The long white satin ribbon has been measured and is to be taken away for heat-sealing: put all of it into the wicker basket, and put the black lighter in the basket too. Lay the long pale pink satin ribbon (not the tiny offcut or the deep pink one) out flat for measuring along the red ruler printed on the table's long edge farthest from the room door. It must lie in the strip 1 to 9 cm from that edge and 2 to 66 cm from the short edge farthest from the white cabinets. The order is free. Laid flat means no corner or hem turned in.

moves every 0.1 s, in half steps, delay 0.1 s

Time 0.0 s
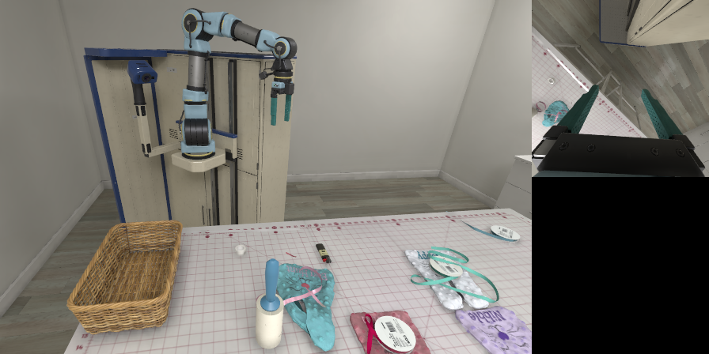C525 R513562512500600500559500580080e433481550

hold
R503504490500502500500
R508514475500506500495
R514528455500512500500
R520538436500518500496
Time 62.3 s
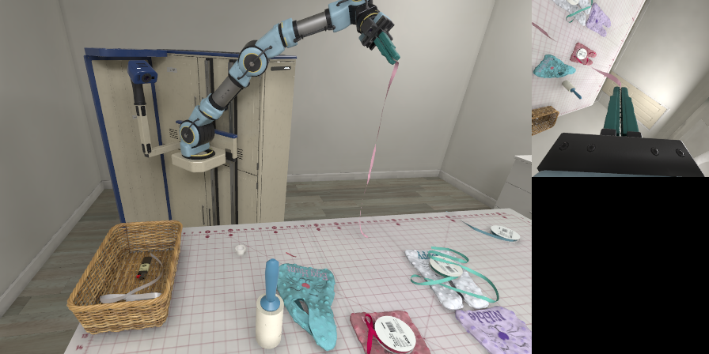C525 R578502441518553417546421460002e487506514

hold
hold
hold
hold
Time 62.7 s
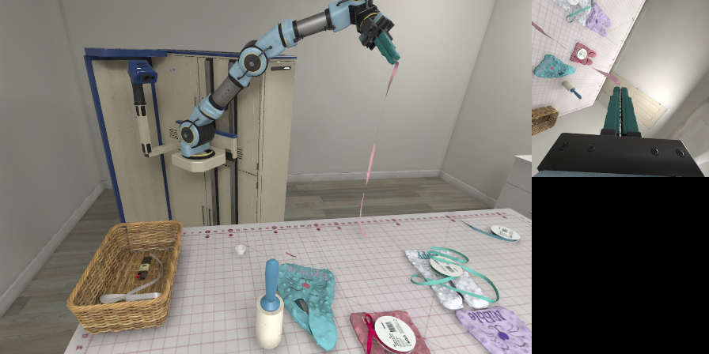C525 R578502441518553417546421460002e487506514

hold
hold
hold
hold
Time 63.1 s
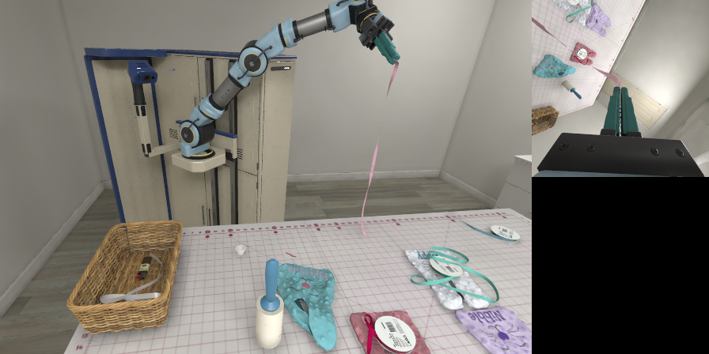C525 R578502441518553417546421460002e487506514

hold
hold
hold
hold
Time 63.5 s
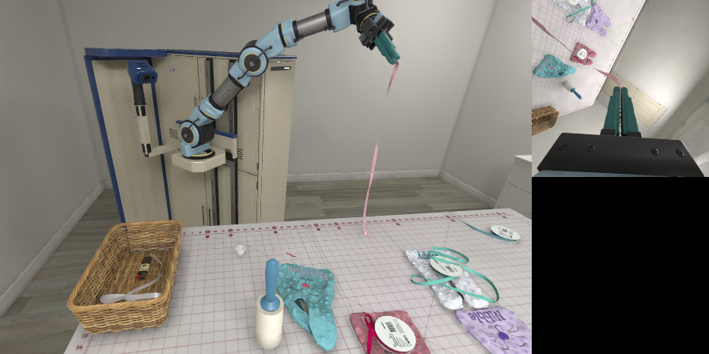C525 R578502441518553417546421460002e487506514

hold
hold
hold
hold
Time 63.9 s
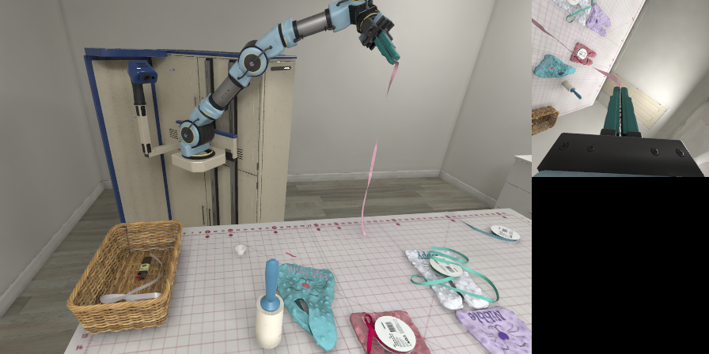C525 R578502441518553417546421460002e487506514

hold
hold
hold
hold
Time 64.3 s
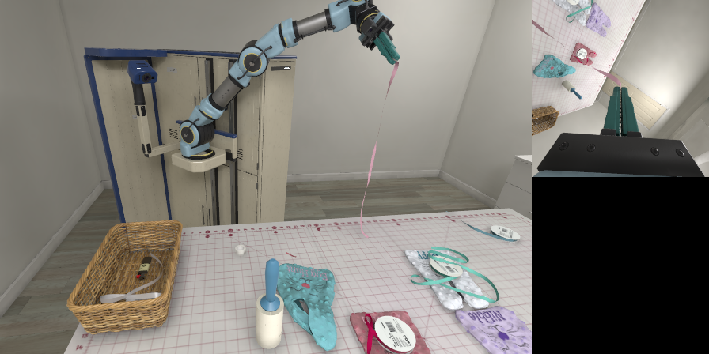C525 R578502441518553417546421460002e487506514

hold
hold
hold
hold
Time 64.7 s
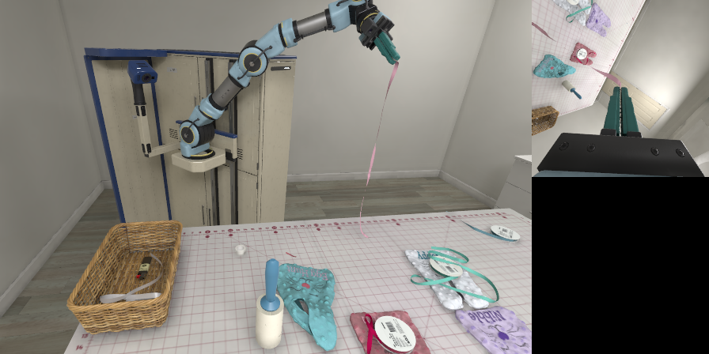C525 R578502441518553417546421460002e487506514

hold
hold
hold
hold
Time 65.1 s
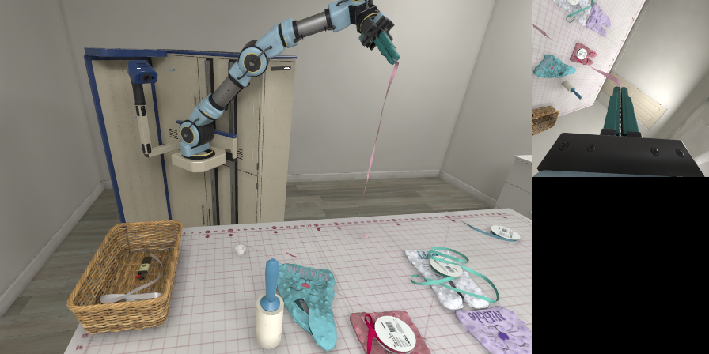C525 R578502441518553417546421460002e487506514

hold
hold
hold
hold
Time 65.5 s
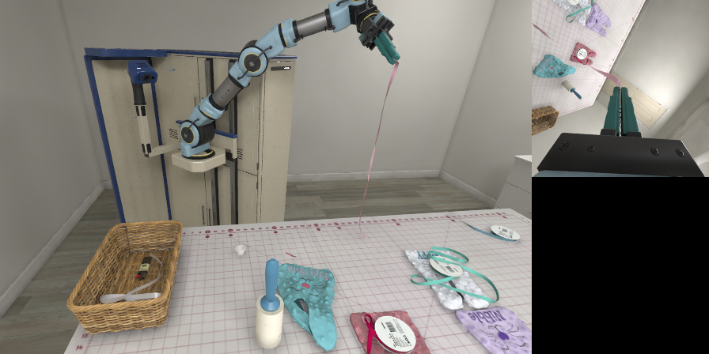C525 R578502441518553417546421460002e487506514

hold
hold
hold
hold
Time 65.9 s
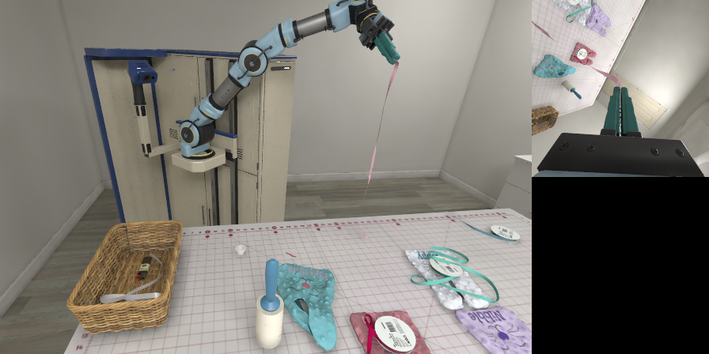C525 R578502441518553417546421460002e487506514

hold
hold
hold
hold
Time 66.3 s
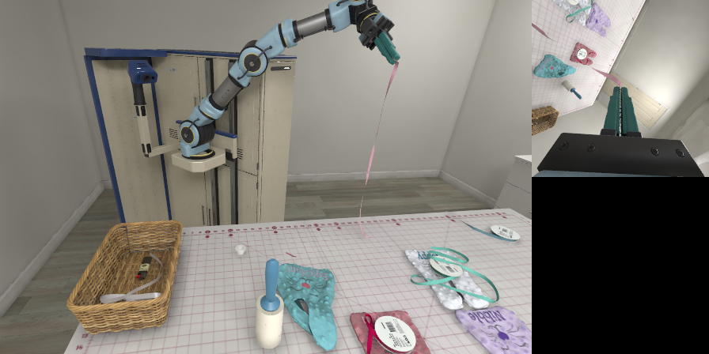C525 R578502441518553417546421460002e487506514

hold
hold
hold
hold
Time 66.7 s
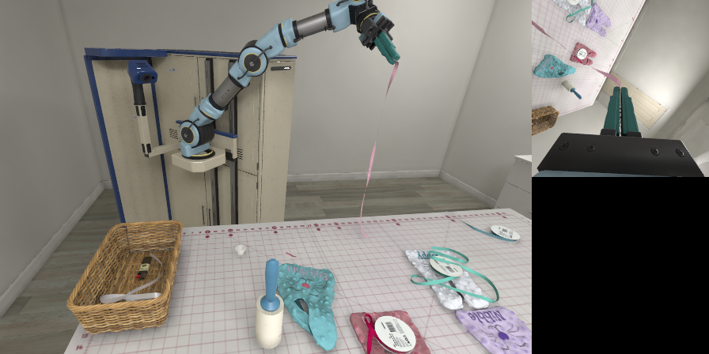C525 R578502441518553417546421460002e487506514

hold
hold
hold
hold
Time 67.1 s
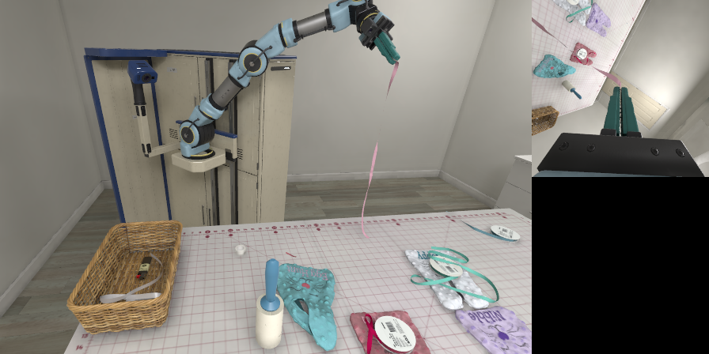C525 R578502441518553417546421460002e487506514

hold
hold
hold
hold
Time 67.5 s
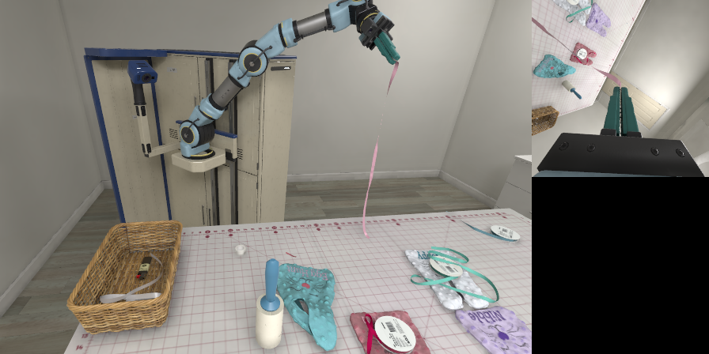C525 R578502441518553417546421460002e487506514

hold
R492500501
R484500503502502500500
R476500504504502500500
R471504507506502499500
R461506508506504499500
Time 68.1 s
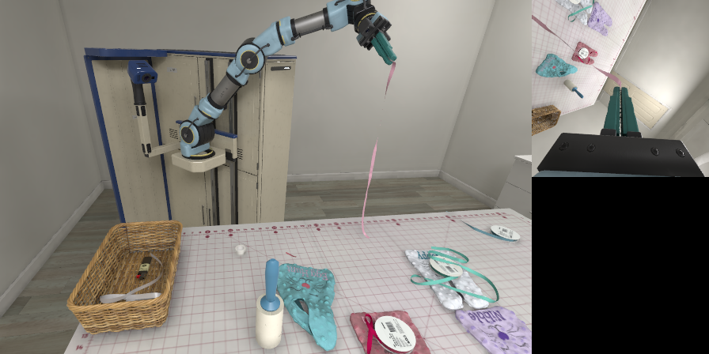C525 R576502442518554417546421459002e484504514

R450508507506504499500
R443512509508504499500
R437514510508506499500
R432516508510506499500
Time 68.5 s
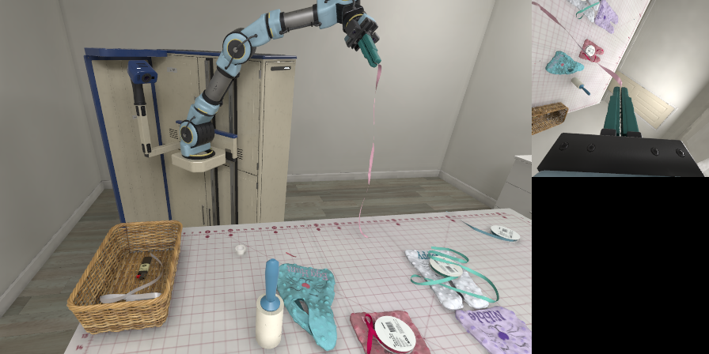C525 R566505443516557419544423454002e473496516

R430520507510506499500
R430524505510506499500
R432526504508506499500
R432528502508506497500
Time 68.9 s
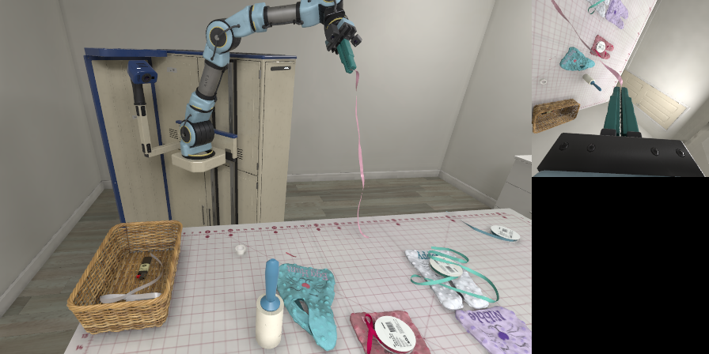C525 R551509445513562423541426447002e459489520

R430530503510504497500
R432532500510504497500
R432534498508504497500
R434534498508504497500
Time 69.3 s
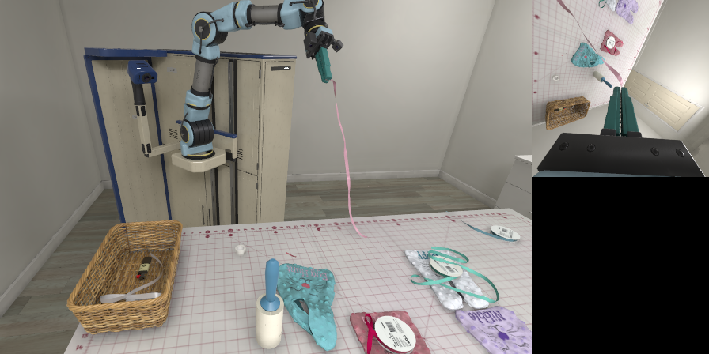C525 R536516445511566426538428442002e447484526

R432536498508504497500
R434536498508504497500
R433536496508504497500
R433538496508504497500
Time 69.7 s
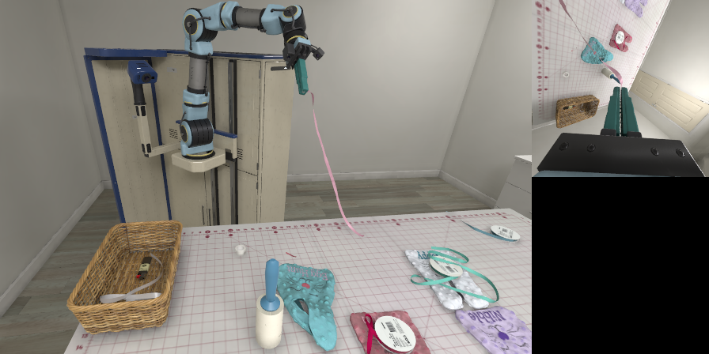C525 R522525444511570429534430437002e437482534

R433538496508504497500
R435538496508504499500
R437536496506504499500
R445532497506502497500
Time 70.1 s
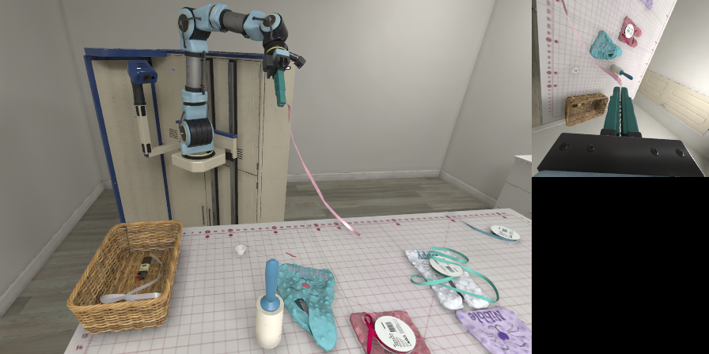C525 R508533443510573433531433432002e431481541

R451528497506502497500
R459524496506502499500
R468518497
R478512498502502500500
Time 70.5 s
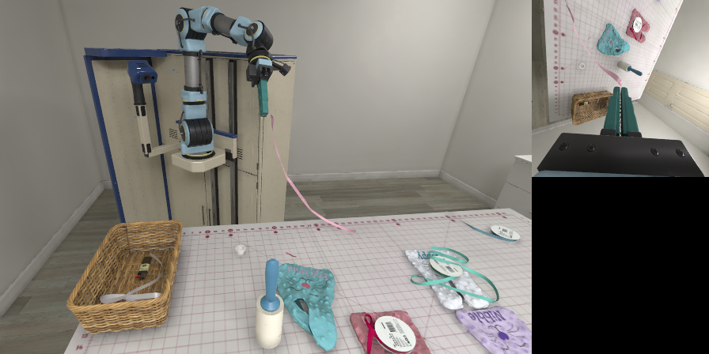C525 R497540442510576436529436429002e427481546

R484508500502502500500
R492504501
R496500500
hold
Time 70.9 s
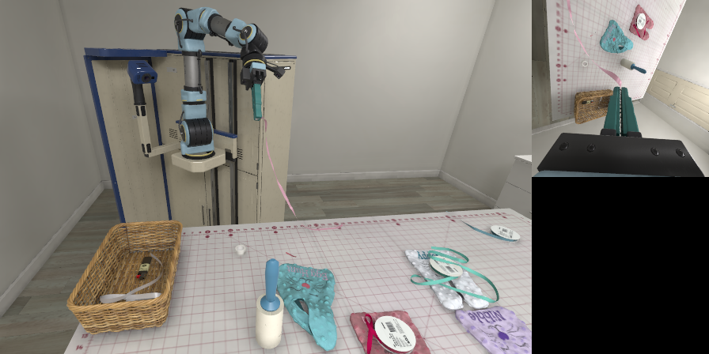C525 R493542442510577436529437428002e426481547

hold
hold
hold
R502500500
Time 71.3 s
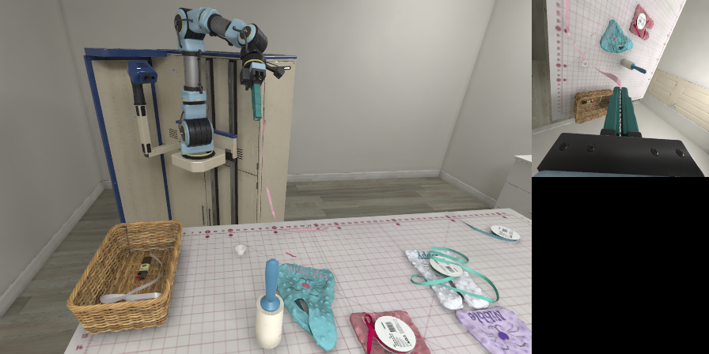C525 R493542442510577436529437428002e426481547

hold
hold
hold
hold
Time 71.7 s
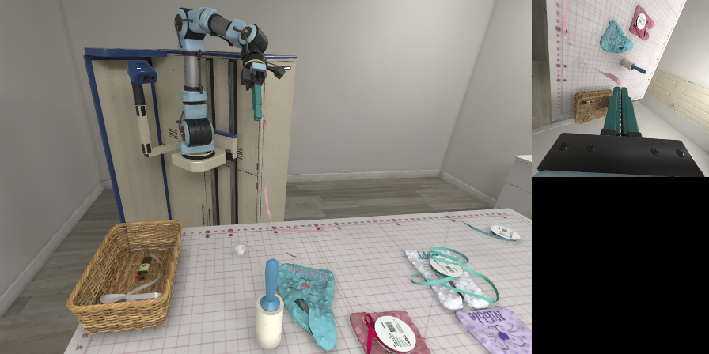C525 R494542441510577436529437428002e427481546

hold
hold
hold
hold
hold
